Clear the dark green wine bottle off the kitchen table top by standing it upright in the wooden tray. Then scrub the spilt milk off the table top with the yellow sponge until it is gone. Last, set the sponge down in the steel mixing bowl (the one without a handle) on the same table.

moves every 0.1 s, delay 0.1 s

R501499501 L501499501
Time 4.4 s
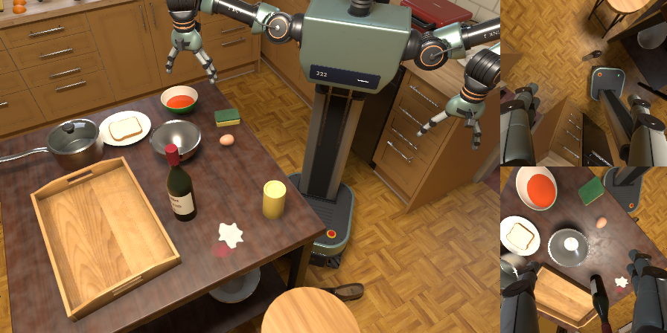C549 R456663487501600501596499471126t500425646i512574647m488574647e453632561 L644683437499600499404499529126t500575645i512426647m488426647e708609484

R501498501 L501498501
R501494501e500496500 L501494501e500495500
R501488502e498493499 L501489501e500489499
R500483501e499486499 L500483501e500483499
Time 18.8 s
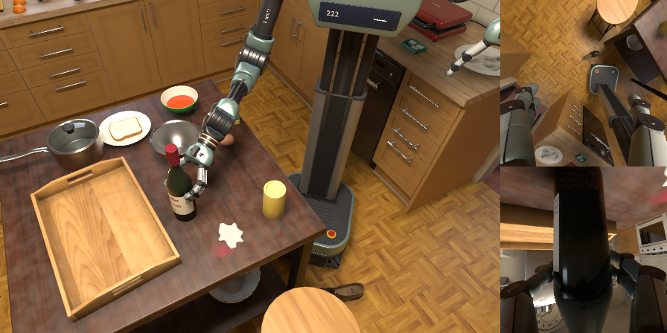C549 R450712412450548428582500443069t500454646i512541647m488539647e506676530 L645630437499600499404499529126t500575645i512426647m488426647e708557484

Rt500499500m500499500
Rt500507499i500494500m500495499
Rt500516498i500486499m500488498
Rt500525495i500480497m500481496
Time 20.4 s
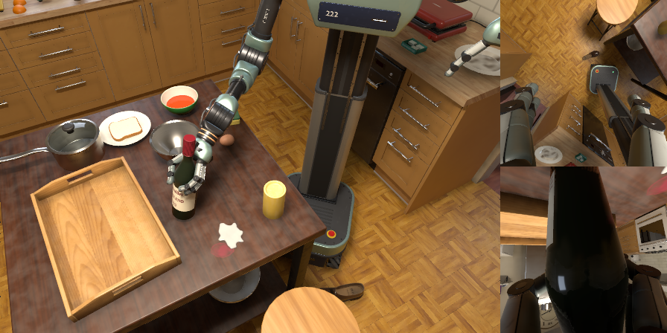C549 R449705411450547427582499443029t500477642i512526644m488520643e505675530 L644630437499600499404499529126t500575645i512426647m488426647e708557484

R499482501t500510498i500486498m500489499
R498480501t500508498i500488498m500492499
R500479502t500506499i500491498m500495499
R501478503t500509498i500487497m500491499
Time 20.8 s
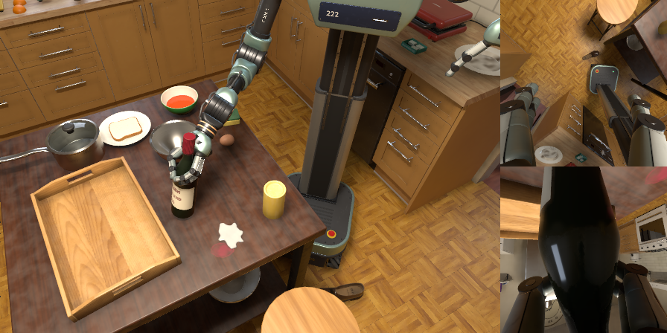C549 R449697411450547427582500443005t500489639i512514643m488509642e503675531 L644630437499600499404499529126t500575645i512426647m488426647e708557484

R502481503t500508498m500492499
R501488502t500507498i500491498m500492498
R500496501t500507498i500493498m500492498
R499500500t500507498i500493498m500492498
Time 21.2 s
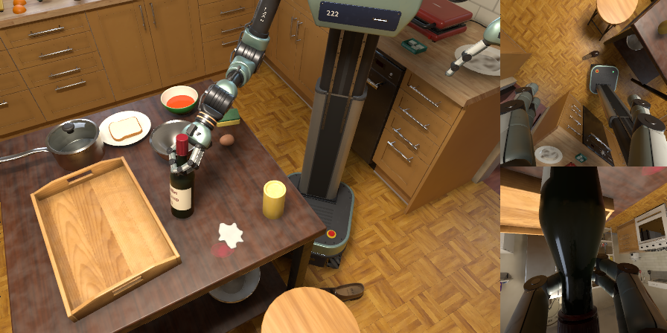C549 R450691412450548427582500443000t500495639i512504641m488503642e501674531 L645630438499600499404499529126t500575645i512426647m488426647e708557484

Rt500508497
R500499501t500508497i500493498m500491497
R499499501t500509496i500492497
R497499500m500490496
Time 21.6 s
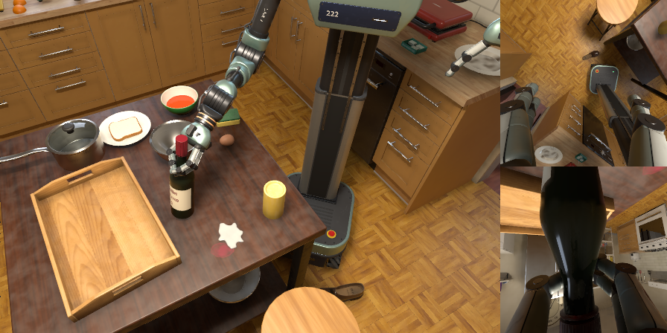C549 R449691412450548428582500443000t500496640i512502642m488501643e501674531 L644630437499600499404499529126t500575645i512426647m488426647e708557484

R496499499t500510496i500492497
R496499499t500510495
R497499499t500511495i500491496m500490495
R497499499m500489495
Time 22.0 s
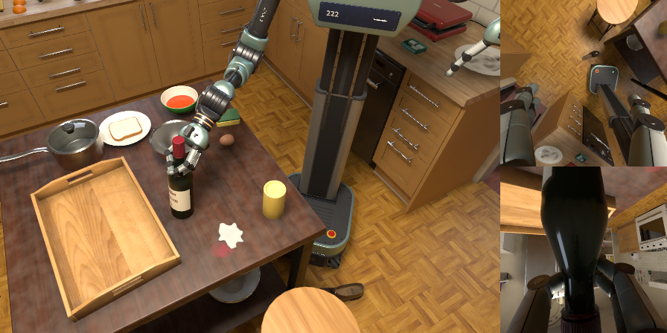C549 R448691411450548428582500443000t500496641i512502643m488501644e500674530 L645630437499600499404499529126t500575645i512426647m488426647e708557484

R497499499
R497499499t500511494i500490496
R497499498t500512494
R496499498m500489494
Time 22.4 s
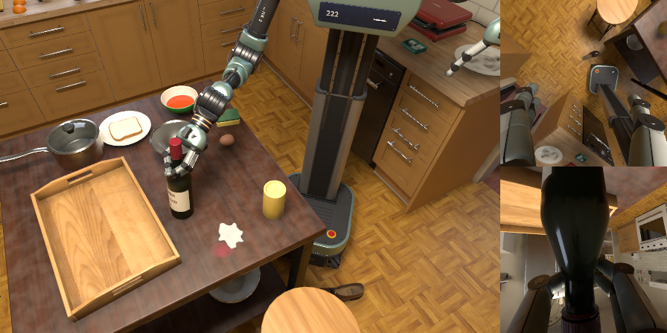C549 R446691410450548428582500443000t500496641i512501643m488500644e499673528 L645630437499600499404499529126t500575645i512426647m488426647e708557484

R496499498i500490495m500488494
R496499499
R496499499t500513493
R496498499
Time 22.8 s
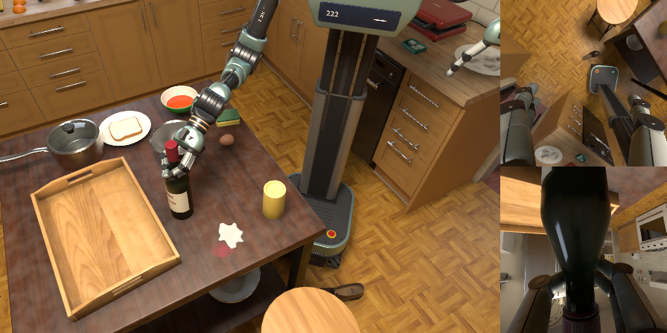C549 R444692408450548428582500443000t500496641i512501644m488500644e498673527 L644630437499600499404499529126t500575645i512426647m488426647e708557484

R497498499i500489495m500488494
R497499499t500511495i500491496m500490495
R497499499t500505498i500496498m500494497
R497499499t500502499i500498499m500496498
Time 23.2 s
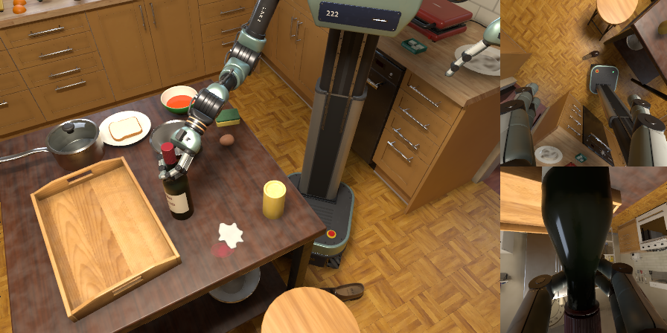C549 R443691407450548428582500443000t500496642i512501644m488500644e497672526 L644630437499600499404499529126t500575645i512426647m488426647e708557484

Rt500505498i500496498m500494498
Rt500508497i500493497m500492497
Rt500510495i500492496m500490495
Rt500512494i500490495m500489494
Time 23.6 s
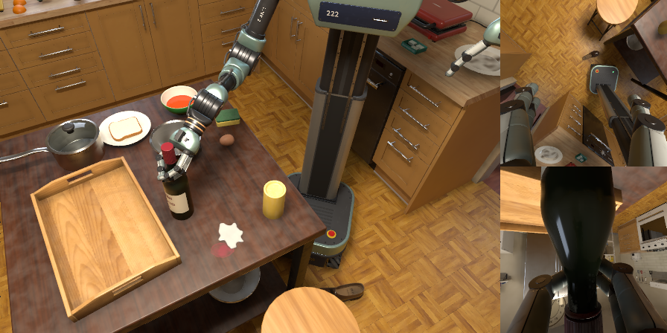C549 R442691407450548428582500443000t500496643i512502645m488501645e497672525 L645630437499600499404499529126t500575645i512426647m488426647e708557484

hold
Rt500494504i500508504m500507503
Rt500458510i500536509m500542509
Rt500439506i500560505m500566504
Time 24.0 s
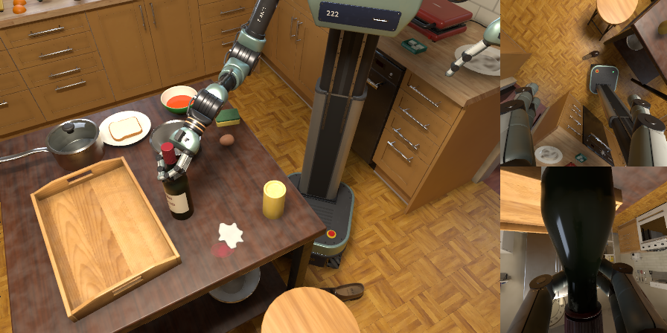C549 R442691407450548428582500443000t500494644i512505646m488503647e497672525 L645630437499600499404499529126t500575645i512426647m488426647e708557484

Rt500439498i500563498
Ri500542494m500535495
Rt500483495i500521494m500519494
Rt500493498
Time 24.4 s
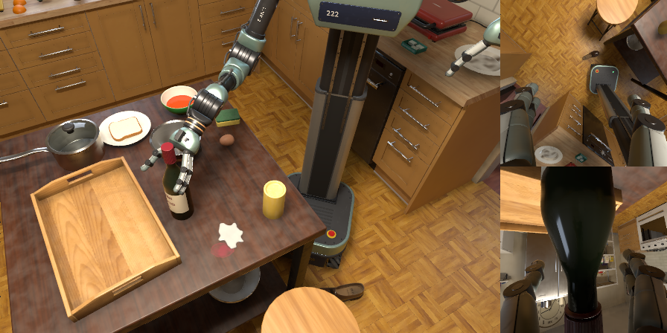C549 R442691407450548428582500443121t500429647i512569649m488566650e497672525 L645630437499600499404499529126t500575645i512426647m488426647e708557484

hold
hold
hold
hold
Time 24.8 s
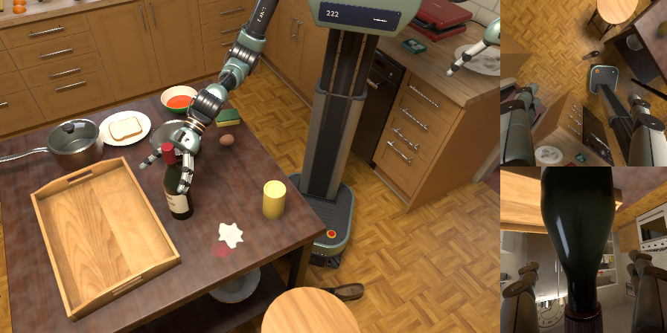C549 R442691407450548428582500443126t500424646i512574647m488574647e497672525 L645630437499600499404499529126t500575645i512426647m488426647e708557484

hold
hold
L500500502
R500498501 L500502502
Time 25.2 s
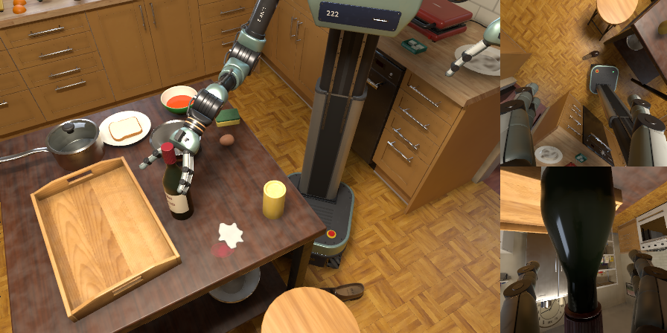C549 R442691407450548428582500443126t500424646i512574647m488574647e497672525 L645630437499600499404499529126t500575645i512426647m488426647e708557484

Re498505499 L501504502e500505500
Re497508499 L501507501e499508501
Re496510499 L501509501e499510501
Re496510499 L500511502e499511500
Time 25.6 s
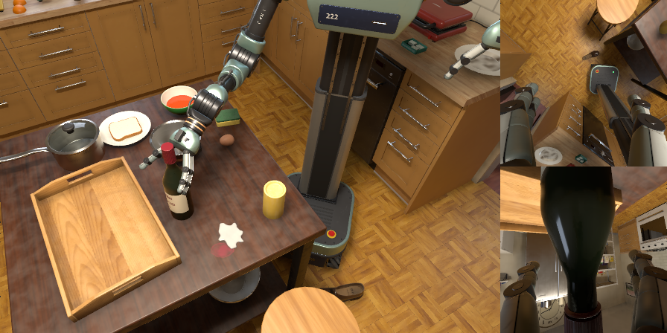C549 R442691407450548428582500443126t500424646i512574647m488574647e496674525 L645633437499600499404499529126t500575645i512426647m488426647e708559484

Re496512498 L500513502e499513500
R500498501e495514498 L500515502e499515500
Re494516498 L501517501e499517500
Re494516497 L501518501e499518500
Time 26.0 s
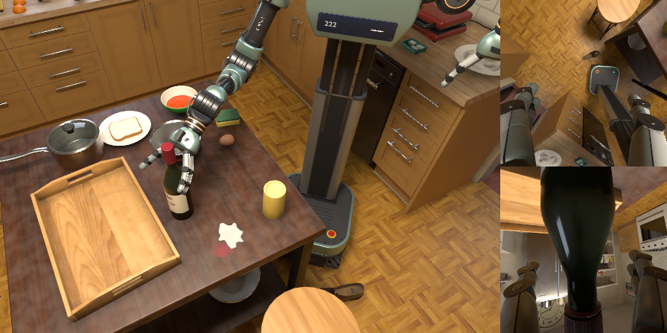C549 R442691407450548427582499443126t500424646i512574647m488574647e495679524 L644639437499600499404499529126t500575645i512426647m488426647e708565484

Re494516497 L500520502e500520499
Re494516496 L500521502e500521499
Re494517496 L500522502e500522499
Re493517495 L501521501e500522499
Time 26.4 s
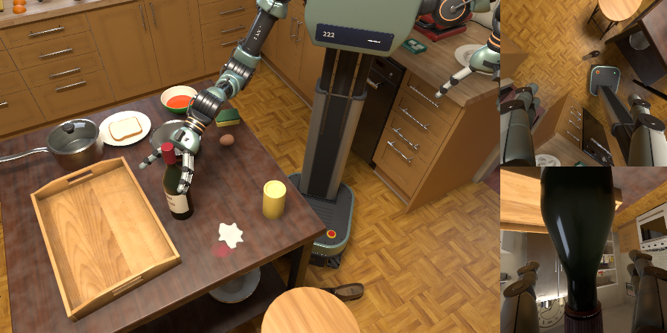C549 R442691407450548427582499443126t500424646i512574647m488574647e492686523 L644648437499600499404499529126t500575645i512426647m488426647e708574484

Re493517495 L501521501e500522499
Re493517494 L501521501e500521500
Re493516494 L500520502e499519501
Re494516494 L500518502e498518501
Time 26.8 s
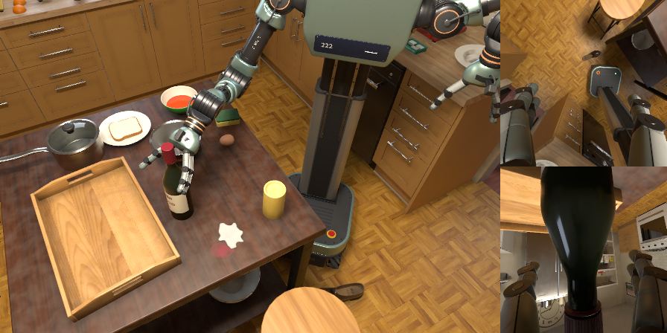C549 R442691407450548427582500443126t500424646i512574647m488574647e489693521 L645658437499600499404499529126t500575645i512426647m488426647e709584483

Re494515493 L500517502e498516502
R500500502e494514494 L501516501e498515502
Re495512494 L501514501e499514501
Re497510495 L500513502e499513500
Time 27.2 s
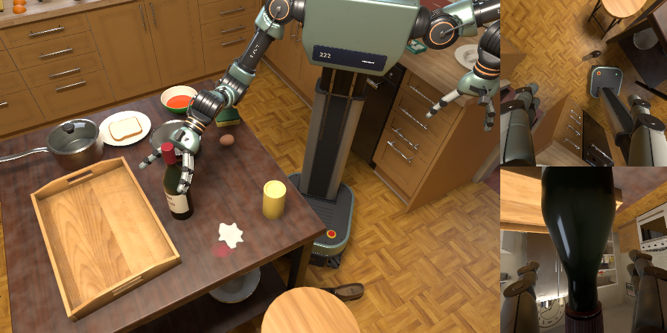C549 R442691407450548428582500443126t500424646i512574647m488574647e486700519 L645666437499600499404499529126t500575645i512426647m488426647e708591484

Re498507495 L500510502e499509500
L500508502e499507499
L501505501e499505499
hold
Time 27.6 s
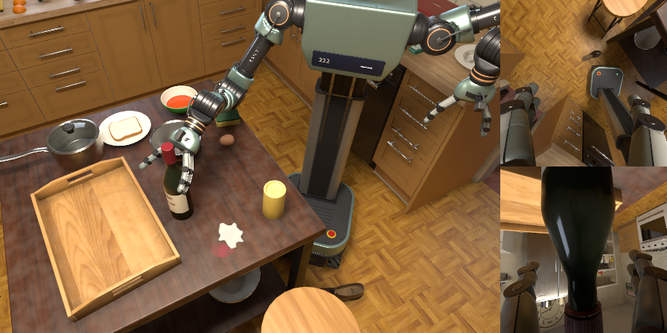C549 R442691407450548428582500443126t500424646i512574647m488574647e485703517 L644670437499600499404499529126t500575645i512426647m488426647e708596484

hold
L500500502
L500500502
hold
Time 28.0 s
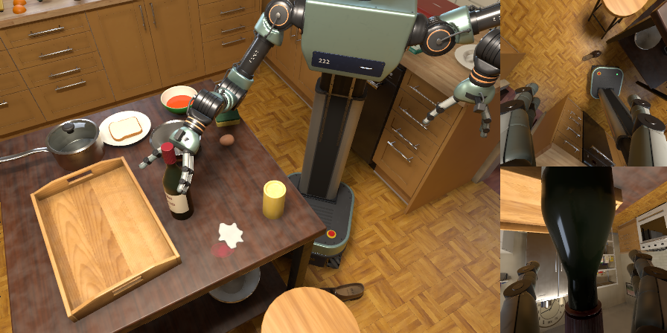C549 R442691407450548428582500443126t500424646i512574647m488574647e485703517 L645670437499600499404499529126t500575645i512426647m488426647e708597484

R500500501
R500501501498501502500
R500502502496501504500
R501503503494502504500
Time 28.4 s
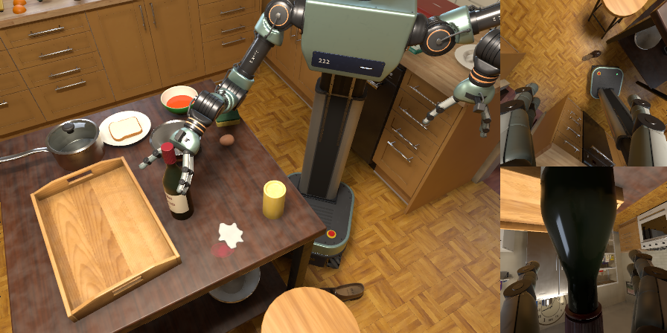C549 R442692407449546427582500443126t500424646i512574647m488574647e485704517 L644670437499600499404499529126t500575645i512426647m488426647e708597484

R501503503493502505500
R500503503493502505500
R500503503494502505500
R500502502494502506500
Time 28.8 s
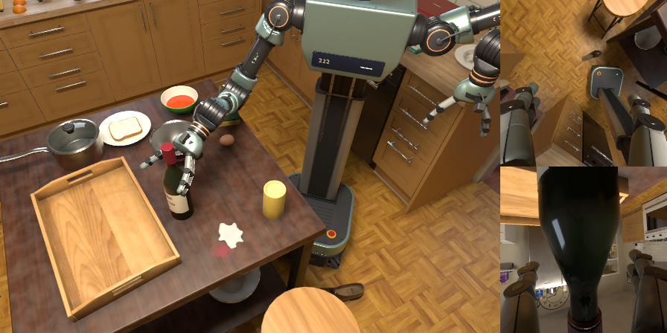C549 R442693407444535425580500440126t500424646i512574647m488574647e489707521 L645670438499600499404499529126t500575645i512426647m488426647e708597484

R501503502493502506500
R501504503493502505500
R500504503493502505500
R500503503493502505500
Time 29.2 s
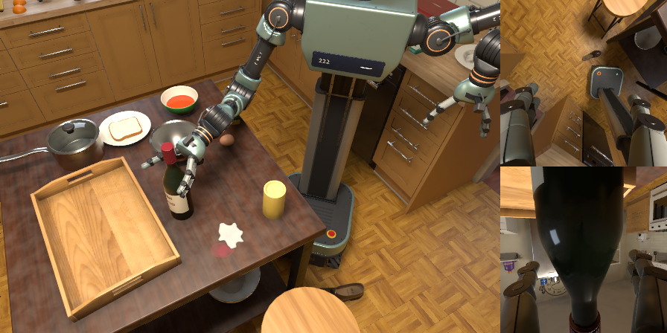C549 R442694408440523424578501438126t500424646i512574647m488574647e493710525 L645670437499600499404499529126t500575645i512426647m488426647e708597484

R501503502494502505500
R500503502494502506500
R500503502493502505500
R500503503493502505500
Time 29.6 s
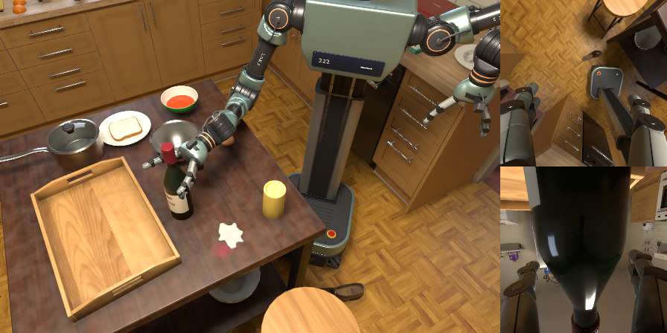C549 R442695408436511424577501436126t500424646i512574647m488574647e498712527 L645670437499600499404499529126t500575645i512426647m488426647e708597484

R500503503493502505500
R501507502495502504500
R501511501
R500514500
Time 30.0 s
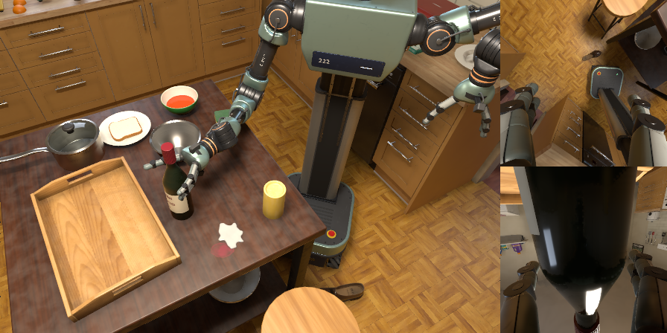C549 R442697409434501425575500434126t500424646i512574647m488574647e502714528 L645670438499600499404499529126t500575645i512426647m488426647e708597484

R499516500
R499516501
R499516501
R500515501
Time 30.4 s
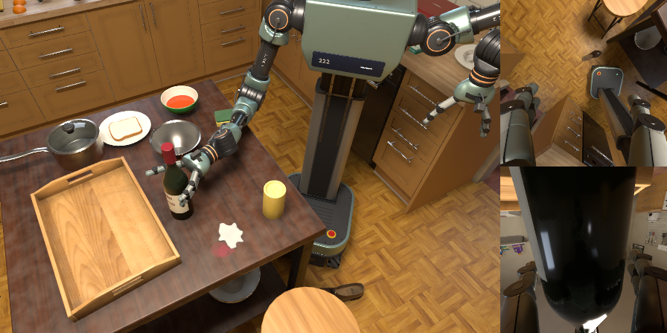C549 R442704408434501425575500434126t500424646i512574647m488574647e504715528 L645670437499600499404499529126t500575645i512426647m488426647e708597484

R500515501
R499514500
R498512500
R498511499
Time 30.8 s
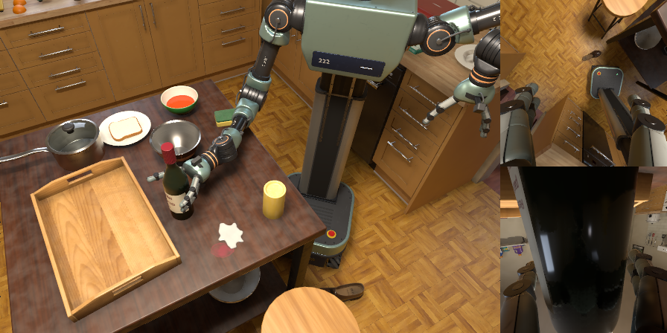C549 R442711408434501425575500434126t500424646i512574647m488574647e505715528 L645670437499600499404499529126t500575645i512426647m488426647e708597484

R498511499
R498508499
hold
hold
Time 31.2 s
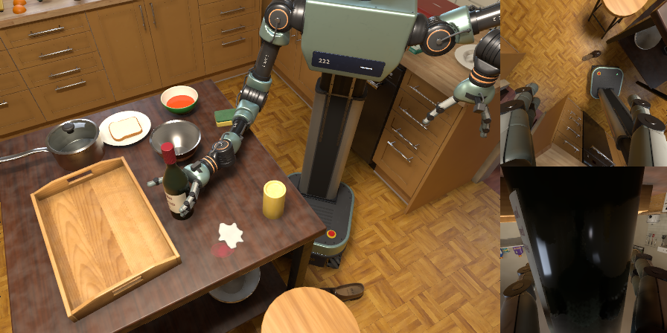C549 R441715407434501425575500434126t500424646i512574647m488574647e506715527 L645670437499600499404499529126t500575645i512426647m488426647e708597484

Rt500501500i500499500m500499500
Rt500506500i500495500m500495500
Rt500505500i500495500
Rt500504500i500495500m500496500
